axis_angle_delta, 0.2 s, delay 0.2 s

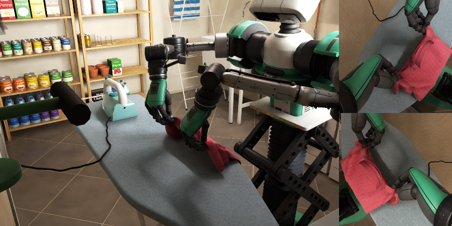R 489 -79 974, -47 0 -88, 78 47 -41, 0, tips 9 55 118, 19 53 124, 2 61 127, -12 51 122, -27 53 109. L 487 102 967, -48 0 -88, -78 47 42, 0, tips 17 -46 122, 16 -60 126, 4 -54 124, -12 -51 122, -27 -53 110. Base. Camera 963 750 1388, -45 -80 -38, -87 50 -2

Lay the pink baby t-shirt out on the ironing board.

right position: 4.4 0.0 -1.3; rotation: -0.10 -0.98 -0.17 2.3; gripper: 0.0; thumb: 0.9 1.8 -1.1; index: 0.1 -1.5 -0.7; middle: 0.3 -1.5 -0.7; little: 0.0 0.0 0.0
left position: 4.4 0.0 -1.4; rotation: 0.12 -0.99 -0.01 2.0; thumb: 0.3 -2.7 -1.5; index: 0.3 2.3 -0.9; middle: 0.0 0.7 -0.3; ring: 0.0 -0.1 0.0; little: 0.0 0.0 0.0
base: 0.0 0.0 0.0
